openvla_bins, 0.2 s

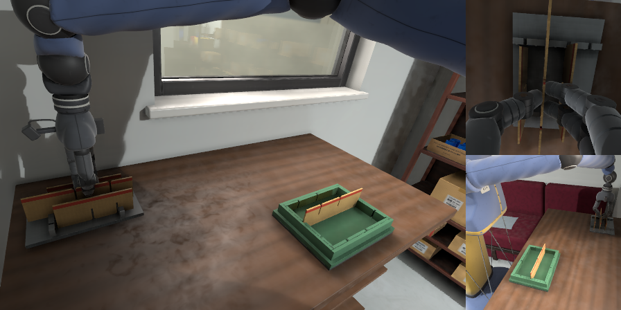R -329 67 585, -11 88 46, -54 -44 71, 0, tips 0 -11 176, 15 10 177, -15 10 178. Camera 447, 11 -88 -46

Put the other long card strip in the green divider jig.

130 118 123 128 128 128 0 128 128 128 128 128 128 128 128 128
